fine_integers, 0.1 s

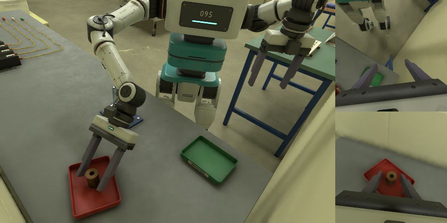R 740 -287 885, 65 -31 -69, -43 -90 0, 66. L 419 219 1072, 0 0 -100, -8 100 0, 100. Base. Camera 1044 -101 1417, -77 0 -64, -8 99 10
73951,-28677,88451,26746,-6046,11369,6601,41856,21874,107170,1276,-31342,32,10017,0,0,0

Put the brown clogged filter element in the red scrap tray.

73030,-28218,89452,26747,-6049,11367,6601,41859,21902,107156,1276,-31343,31,10016,-5,-1,-3
